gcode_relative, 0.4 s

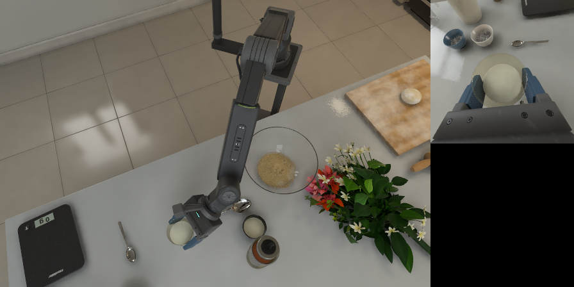R 672 -45 134, 67 -46 -58, -57 -82 0, 68. Camera 748 107 900, -42 -20 -89, -37 93 -3

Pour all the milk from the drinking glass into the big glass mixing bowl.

G91 G1 X-59.3 Y41.4 Z30.5 A-0.2 B-0.1 C-2.2 S58.2
